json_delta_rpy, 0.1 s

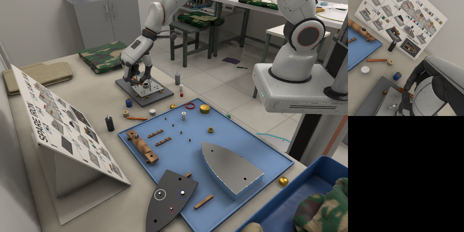R 699 68 66, 1 0 -100, 77 64 1, 0, tips 24 53 154, 26 78 156, 9 64 92, -14 59 82, -31 59 74. Base. Camera 475 902 551, 7 -79 -61, -100 -8 -2

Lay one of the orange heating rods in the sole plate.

{"arm": {"position": {"x": -0.3, "y": -0.9, "z": -9.3}}}
